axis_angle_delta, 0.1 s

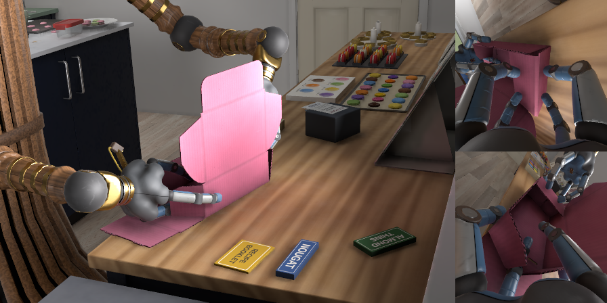R 592 -152 840, 23 91 -34, 97 -24 1, 155, tips 0 -79 178, 32 5 189, 1 96 179, -15 7 184. L 649 59 877, -13 -59 -80, -52 72 -45, 72, tips 0 48 178, 44 0 177, 0 -44 177, -48 0 177. Base. Camera 1238 -1339 1411, -38 86 -34, 92 39 -5

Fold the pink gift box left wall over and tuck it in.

right position: 0.0 -0.2 -0.8; rotation: 1.00 -0.02 -0.02 2.1; gripper: 14.0; thumb: 0.0 1.3 -0.1; index: 0.0 0.0 0.0; middle: -0.1 -1.0 0.2; ring: -1.7 -0.3 0.5
left position: 0.0 -0.3 -0.2; rotation: 0.96 -0.27 0.09 6.5; gripper: 6.0; thumb: 0.0 -0.6 -0.1; index: -0.6 0.0 0.0; middle: 0.0 0.6 -0.1; ring: 0.8 0.0 -0.1
base: 0.0 0.0 0.0
